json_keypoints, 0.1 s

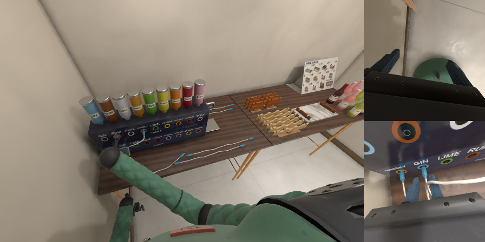R 634 187 924, 64 1 -77, 0 -100 0, 24. L 440 243 429, 0 0 -100, 0 -100 0, 110. Base. Camera 135 -19 1616, 66 -19 -72, -28 -96 0
{"right": {"points": [556.7, 186.2, 1016.1, 633.9, 209.0, 924.3, 634.1, 164.9, 924.1]}, "left": {"points": [439.9, 242.8, 548.6, 439.6, 177.8, 428.6, 439.6, 307.8, 428.6]}, "base": [0.0, 0.0, 0.000]}

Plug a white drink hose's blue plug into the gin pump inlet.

{"right": {"points": [536.5, 186.5, 1049.6, 612.3, 206.2, 956.0, 610.6, 162.1, 955.8]}, "left": {"points": [439.7, 242.7, 548.6, 439.5, 177.8, 428.5, 439.5, 307.8, 428.6]}, "base": [-0.1, -0.1, 0.000]}
